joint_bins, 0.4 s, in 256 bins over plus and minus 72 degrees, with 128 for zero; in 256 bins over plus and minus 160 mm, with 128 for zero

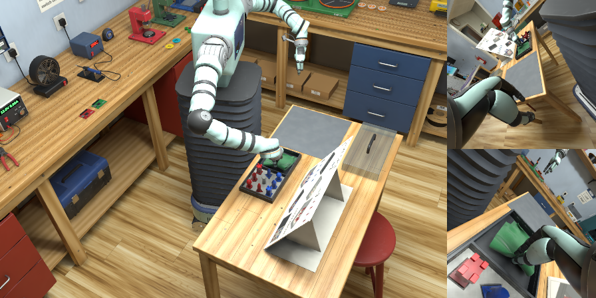R joints 2 80 -35 103 126 -49 -65, 299 -370 32, 0 0 -100, 30 95 0, 0, tips 11 30 106, 14 41 105, 5 38 53. L joints 28 64 -41 129 95 -68 0, 325 159 143, 0 0 -100, -24 97 0, 16, tips 13 -19 105, 12 -59 105, 5 -36 62. Torso joints 351. Base. Camera 451 -1616 1320, -21 69 -69, 97 23 -6

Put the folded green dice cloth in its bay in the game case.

128 128 128 128 128 128 128 28 126 108 131 124 150 133 128 128 135 128 128 128 128 128 128 128 49 128 128 128 128 128 128 128 128 128 128 128 128 128
